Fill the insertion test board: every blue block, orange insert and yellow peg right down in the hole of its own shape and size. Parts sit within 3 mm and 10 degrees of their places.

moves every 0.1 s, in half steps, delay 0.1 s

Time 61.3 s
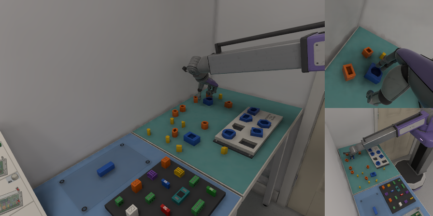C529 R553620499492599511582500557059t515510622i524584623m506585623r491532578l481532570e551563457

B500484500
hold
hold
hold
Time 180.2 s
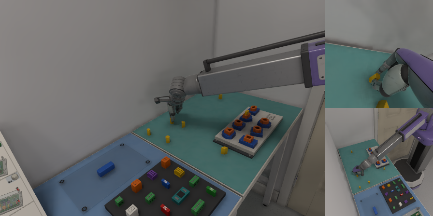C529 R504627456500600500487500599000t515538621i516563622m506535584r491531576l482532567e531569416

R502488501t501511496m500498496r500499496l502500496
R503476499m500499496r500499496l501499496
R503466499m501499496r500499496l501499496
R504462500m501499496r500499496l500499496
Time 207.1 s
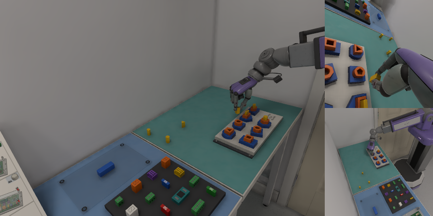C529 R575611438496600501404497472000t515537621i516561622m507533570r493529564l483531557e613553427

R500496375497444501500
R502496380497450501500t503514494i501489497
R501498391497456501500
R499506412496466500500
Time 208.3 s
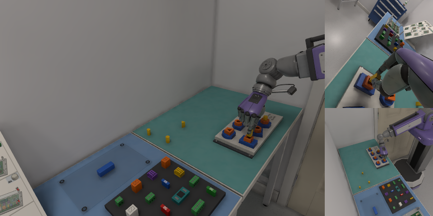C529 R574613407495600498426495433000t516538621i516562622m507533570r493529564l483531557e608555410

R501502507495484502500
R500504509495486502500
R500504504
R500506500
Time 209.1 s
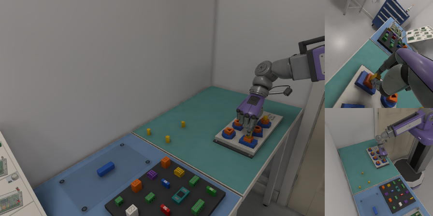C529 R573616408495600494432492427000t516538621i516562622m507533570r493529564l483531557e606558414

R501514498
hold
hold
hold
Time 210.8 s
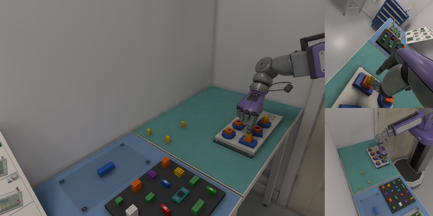C529 R573612408495600495432492427000t515534621i516565622m507533572r493529567l483531558e606555414

Ri499503501m499503510r499502508l500501509
Ri499501500m499502507r500501503l500500506
Rt500498501i500502500
Rt499490502i501510500m499505511
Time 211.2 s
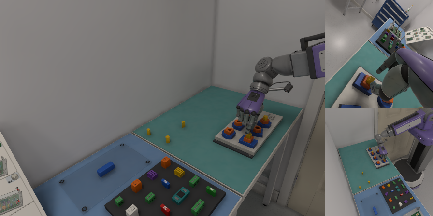C529 R573612408495600494432492427008t515528621i515569623m506535583r492531575l482531566e606555414

Rt499478502i504522499m498524530r499500500
Rt500470501i507529497m499546537r499500502l500501502
Rt501472499i506523497m499555526r500501503
Ri505514497m502544510l500501502
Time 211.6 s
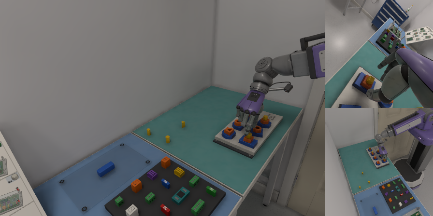C529 R573613408495600494432492427051t514508624i519590622m504558614r491531575l482531567e606555414

Rt500492498m502527500l500501502
Rr500500501
hold
R493496501500498500500t500503500i500497501m500496500
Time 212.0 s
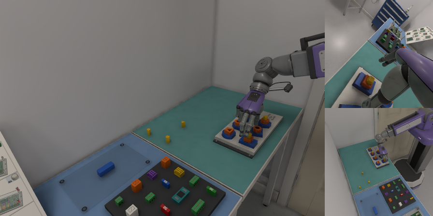C529 R573613408495600494432492427093t515491622i524603619m506604623r492532578l481532570e606555414

R476488504t500507500i500494502m500492500
R451488509502496501500t500509500i500491503m500489500
R423494515503494499500t500510500i500490503m500489500
R403498519503492499500t500510500i500490502m500489500
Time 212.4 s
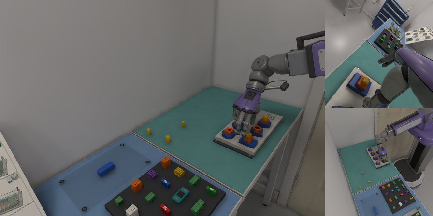C529 R568611408495600495433493426085t515497622i524598621m506597623r492532578l481532570e602554415

R394498519501492498500t500511500i500489501m500489500
R393496518503492499500t500510500i500489501m500489500
R393496518503492499500t500508500i500489500m500489500
R392496520502490501500t500506500i500490500m500489500
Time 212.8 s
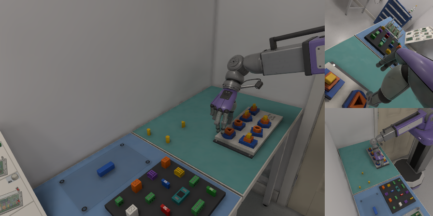C529 R545611412498600496438496422055t515511622i524582623m506581623r492532578l481532570e576555421

R389496521502490501500t500506500i500492500m500495500
R390498519503490499500t500506500i500495500m500495500
R391496517503490499500t500507500i500495500m500496500
R392500515503490499500t500504500i500497500m500499500
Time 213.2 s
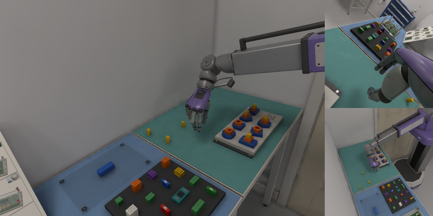C529 R523611416499600497443497418039t515519622i524572623m506572623r492532578l481532570e552555427

R392508515504492502500t500502499i500496499m500496499r500499499l501500500
R402520513504492502500t500501500i500499500m500499500r499500500l501500501
R421532514502494501500t500503500
R447538512502496501500t500505499i500498500m500499500r500500499l501500500
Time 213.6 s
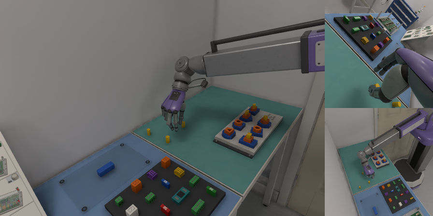C529 R502613419500600499449499414032t515522622i524569623m506569623r491531578l482532570e532558431

R473536509502498501500t500501500i500501500m500501500r500500499l501500500
R493526505502498501500t500501500
Rm500501500l500500501
R502500501
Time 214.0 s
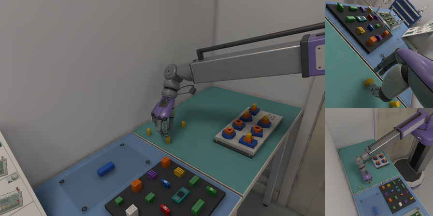C529 R496620421501600500450500413030t515525622i524570623m506570623r491532578l482532570e527563432

hold
hold
R504512502499498502500t500503500i500496500m500497500
R503524504499496502500i500497500m500499500l501501500
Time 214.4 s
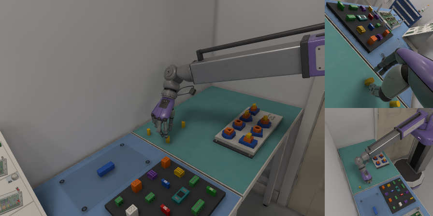C529 R496621421500600500451500413028t516526622i524569623m506569623r491532578l481532571e527564432

R503530504t500508498i499495499m500496499r500499497l501500498
R501524503500498500500t499502500i500499500m500498500r500499500l501500500
R502512501t500502500i500498500r500499500
R502502501t500506498i500496499m500497499r500499497l501500498
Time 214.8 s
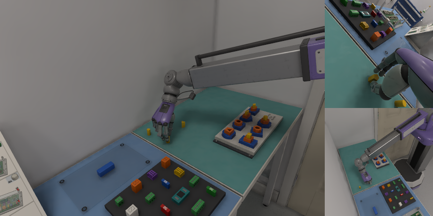C529 R496626421500600500452500412021t515530621i523566623m506566622r491531578l482532570e527568433

Rt500499500i500499500m501500500r500501500l500501501
Rt500497501i500502500m500500501
Rm500501501
hold
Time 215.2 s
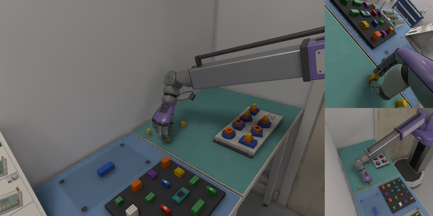C529 R496626421500600500452500412021t515530622i524565623m506566623r491532578l481532570e527569433

hold
R503496499
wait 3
Rt500504500i500498500m500496500
Rt500505500i500497500m500495500
Rt500505500i500496500m500495500
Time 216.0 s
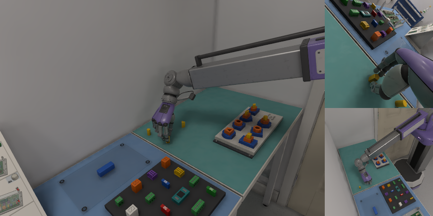C529 R496626421500600500452500412018t515531622i524565623m506564623r491532578l481533570e527569433

Rt500504500i500496500m500495500
Rt500504500i500496499m500495500
Rt500504500i500496499m500495500
Rt500500499i500502501m500499500
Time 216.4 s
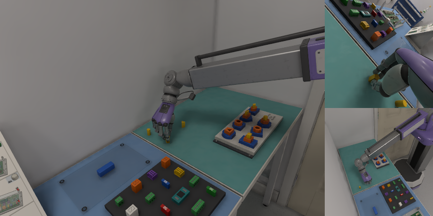C529 R496626421500600500452500412009t515535622i524561622m506558623r491532578l481533570e527569433

Rt500506497i499500500m500497498r500499499l501500499
Rt501512495i499496499m499495497r500499496l501499496
Rt501510497l502499496
Rr500499496l502499496
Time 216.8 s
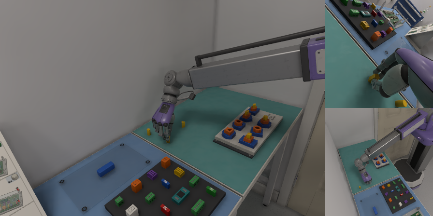C529 R496626421500600500452500412007t516537621i523561622m506557623r491531576l482532568e527569433

Rt500508497r500499496l502500496
Rm500495498r500499496l501499496
Rt500509497r500499496l501499496
Ri499495499m500494497r500499496l501499496
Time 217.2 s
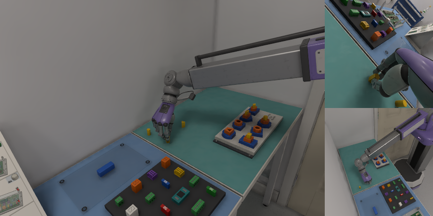C529 R496626421500600500452500412007t516537621i524561622m506557623r492530572l483531562e527569433

R504496500r500499496
R504488500t500510496r500499496l500500498
R503480499i499494499r500499496l500501498
R503470499t500511496r500500496
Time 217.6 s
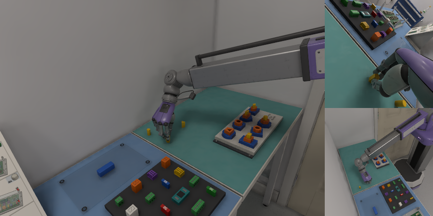C529 R496625421500600500452500412007t515537621i523561622m506557622r492529567l483530558e527567433

R503466499r500500496
R503474499
Rt501512496m500493498r500500497
Rm500493497
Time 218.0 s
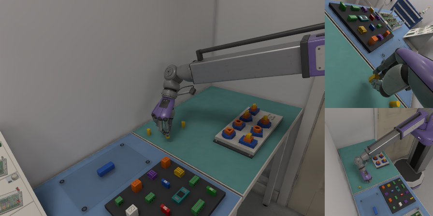C529 R496620421500600500452500412007t515537621i523560622m506557623r492529565l483531557e527563433

Rt501512495
Rt501513495
R504486500i499494499
R509466500500502500500
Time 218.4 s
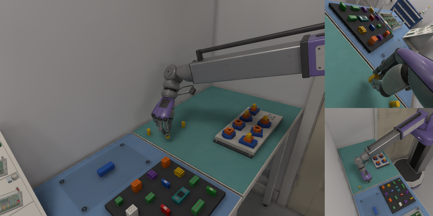C529 R496620421500600500452500412006t515537621i523560622m506557623r492529565l483531557e527563433

R528450503500504500500
R557448506498506499500
R583458512498508499500
R598472518498512499500
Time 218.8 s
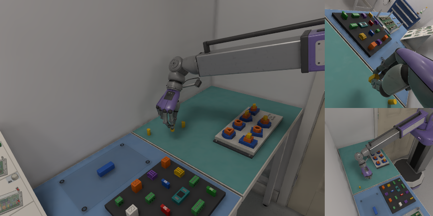C529 R506611422500600499449499414006t515537621i523560622m506557623r492529565l483531557e537555433

R608488521498512499500
R615500524498512499500
R617504525498512499500
R618502523498512499500
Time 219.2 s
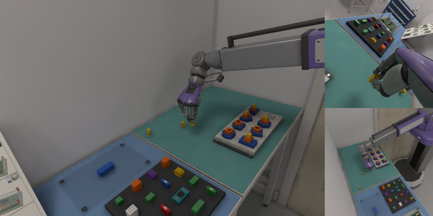C529 R525610427500600498442499418006t515537621i523560622m506557623r492529565l483531557e554554435

R619502521499512497500
R619502521497512496500
R618500523497512496500
R617498525498512499500
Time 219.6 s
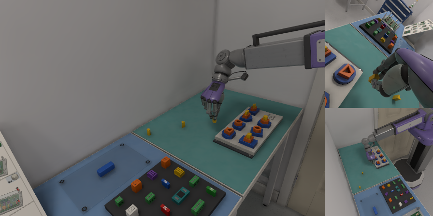C529 R549610431500600497435498424006t515537621i523560622m506557623r492529565l483531557e577554437

R607498522498510499500
R594500518499508497500
R572508513499506497500
R545518509501504498500
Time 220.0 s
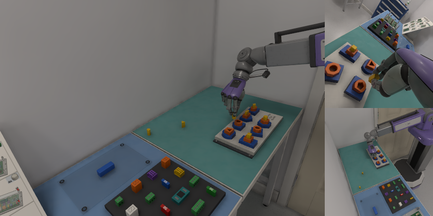C529 R569610435500600496430497428006t515537621i523560622m506557623r492529565l483531557e597554439

R520518505
R505510503
R502502501
hold
